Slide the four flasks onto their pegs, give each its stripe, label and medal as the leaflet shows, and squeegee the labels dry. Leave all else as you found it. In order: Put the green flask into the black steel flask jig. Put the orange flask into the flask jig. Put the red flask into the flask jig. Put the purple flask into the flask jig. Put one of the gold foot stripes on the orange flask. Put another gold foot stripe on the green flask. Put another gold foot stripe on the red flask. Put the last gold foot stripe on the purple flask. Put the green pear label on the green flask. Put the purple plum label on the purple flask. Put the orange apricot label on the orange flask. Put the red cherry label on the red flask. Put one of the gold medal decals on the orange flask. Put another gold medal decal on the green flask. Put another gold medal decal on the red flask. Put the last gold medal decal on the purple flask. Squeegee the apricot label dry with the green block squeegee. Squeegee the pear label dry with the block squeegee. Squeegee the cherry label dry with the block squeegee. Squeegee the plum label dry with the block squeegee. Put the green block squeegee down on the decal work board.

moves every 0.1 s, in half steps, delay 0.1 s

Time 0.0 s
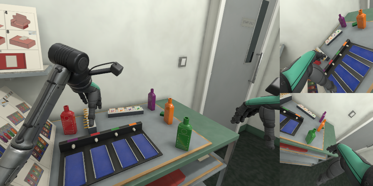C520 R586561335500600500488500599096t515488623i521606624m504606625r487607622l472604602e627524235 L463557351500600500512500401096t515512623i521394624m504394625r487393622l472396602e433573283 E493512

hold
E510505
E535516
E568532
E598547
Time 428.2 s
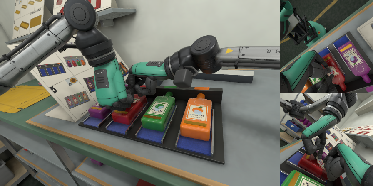C526 R488546339449582525427443537000t521544580i518547624m506544575r490540567l478539560e579522252 L483546332531573560523432570000t515459625i516448626m506456567r490459559l479460554e405526298 E529507

hold
hold
hold
L498498498
hold
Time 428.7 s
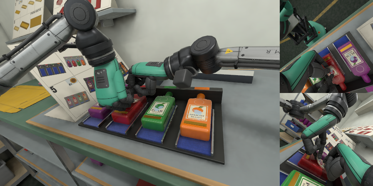C526 R488546339449582525427443537000t521544580i518547624m506544575r490540567l478539560e579522252 L483546332531573560523432570000t515459625i516448626m506456567r490459559l479460554e405526298 E529507

hold
hold
L498500498
R500500500 L496500498
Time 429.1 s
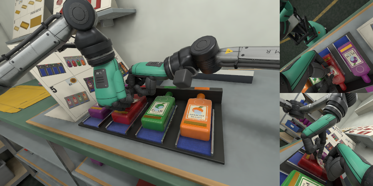C526 R488546339449582525427443537000t521544580i518547624m506544575r490540567l478539560e579522252 L482546331531573560523432570000t515459625i516448626m506456567r490459559l479460554e405526298 E529507

R500504500 L496498498
R498506498
R500508498
R500510498
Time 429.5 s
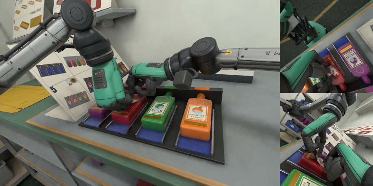C526 R488547339449582525427443537000t521544580i518547624m506544575r490540567l478539560e579523252 L482546331531573560523432570000t515459625i516448626m506456567r490459559l479460554e404526297 E529507

R498510498
R498510500
R498510500
R498512498i499500500
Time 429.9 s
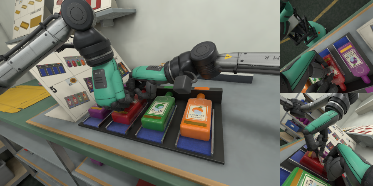C526 R488549339448582525427443537000t521544580i518548625m506544575r490540567l478539560e579524252 L482546331531573560523432570000t515459625i516448626m506456567r490459559l479460554e404526297 E529507

R500516500
R500516502
R498516502
hold
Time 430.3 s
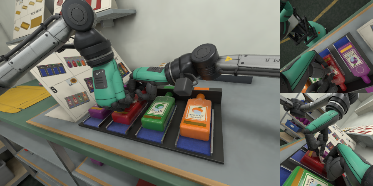C526 R488549339448581526427442537000t521544580i517550625m506544575r490540567l478539560e580525253 L482546331531573561523432570000t515459625i516448626m506456567r490459559l479460554e404527298 E529507

Ri500497499
hold
hold
Ri500496499
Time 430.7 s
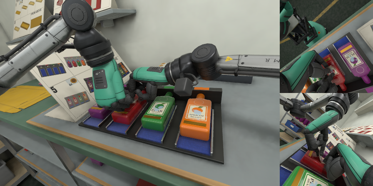C526 R488549339448581526427442537000t521544580i517550625m506544575r490540567l478539560e580525253 L482546331531573561523432570000t515459625i516448626m506456567r490459559l479460554e404527298 E529507

hold
Ri501495498
R498516502
Ri500497499
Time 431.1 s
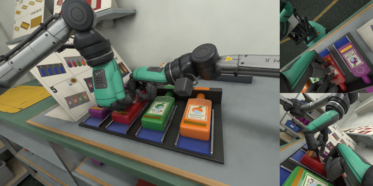C526 R488549339448581526427442537000t521544580i517549625m506544575r490540567l478539560e580525253 L482546331531573561523432570000t515459625i516448626m506456567r490459559l479460554e404527298 E529507

Ri500497499
hold
hold
R498516504 L500498502t500496498i500503499
L500496502t500501500i500499500
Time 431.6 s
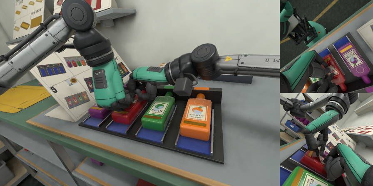C526 R488549339448581526427442537000t521544580i517549625m506544575r490540567l478539560e580525253 L482546331531573561523432570000t515459625i516448626m506456567r490459559l479460554e404527298 E529507

R500516504 L500496502
R500516504 Lt500501500i499497500
L500498500t500501500i499496501
R500516504 Lt500502500i499493501
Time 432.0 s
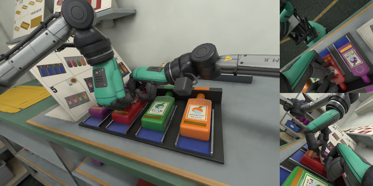C526 R488549339448581526427442536000t521544580i517548625m506544575r490540567l478539560e580525253 L482545332531573561523432570000t515462625i517448626m506456567r490459559l479460554e405526298 E529507

Lt500505499i498487501m500500503r500500502l500500502
L498500500t500504499i498486500m500501505r500502503l500500503
L498500500i499490497m500500505r500502503l500500503
Ri500498499 L500498498i499492497m500500504r500501503l500500503
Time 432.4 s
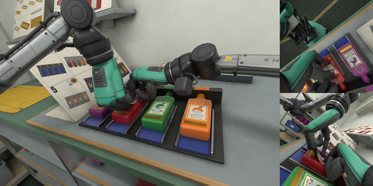C526 R488549339448581525427442536000t521544580i517548625m506544575r490540567l478539560e580525253 L482545332531573561523432570002t515465624i515439627m506456571r490460562l478460556e405526298 E529507

L498498494i499493498
R502516506 L496496492m500500502r500500502
Ri500498499 Li500497500r500500502l500500501
L496498494i500499501
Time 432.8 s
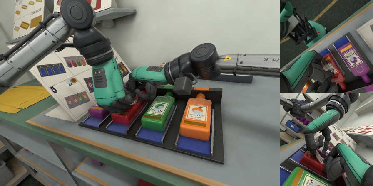C526 R487549339448581525427442536000t521544580i517547624m506544575r490540567l478539560e579525253 L482545331531573561523432570005t515466624i515435624m507456574r490460564l478460558e405526298 E529507

Lt500499500i500500501l501501501
Li500505501
Li500507500
hold
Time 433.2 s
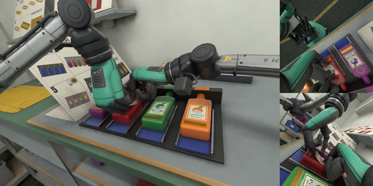C526 R488549340448581526427442536000t521544580i517547624m506544575r490540567l478539560e579525253 L482545331531573561523432570004t515465624i515436626m507456574r490460566l479461559e404526298 E529507

Ri500499499
Ri500499499 Li500501500
Ri500500499 L500502504
Ri500501500 L502504506
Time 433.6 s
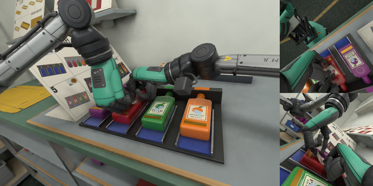C526 R488549340448581526427442536000t521544580i517547624m506544575r490540567l478539560e579525253 L482545331531573561523432570002t515465624i516441625m507456574r490460566l479461559e404526298 E529507

hold
Ri500502500
Ri499502500
Ri499503500
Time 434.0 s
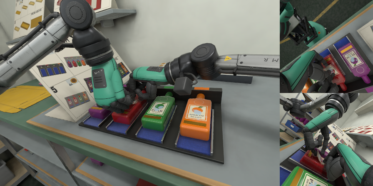C526 R488549340448581526427442536000t521544580i517548624m506544575r490540567l478539560e579525253 L482545331531573561523432570002t515465624i516441625m507456574r490460566l479461559e404527298 E529507

Ri499503500 L498500502
Ri499503500 L496500496
Ri499504500 L493498490
L491496488502498500500
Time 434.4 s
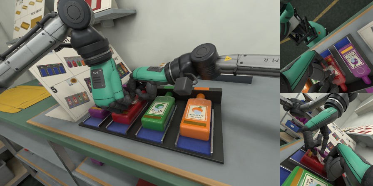C526 R488549340448581525427442536000t521544580i517549625m506544575r490540567l478539560e579525253 L481545330531573561523432570002t515465624i516441625m507456574r490460566l479461559e404527297 E529507

Ri499504501 L491492486504496498500
L493486484506492498500
Ri499504501 L491482484508490496500
Ri499505501 L489482485508490496500
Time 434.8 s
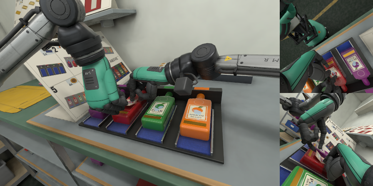C526 R488549340448582526427442536000t521544580i517550625m506544575r490540567l478539560e579525253 L479542326529570565519429568002t515465624i516441625m507456574r490460566l479461559e402527296 E529507

R498512506 L487482487508488496500
R498502506 L487484489510488497500
R496492502 L488486491508490498500
R490486494 L490488494506492498500
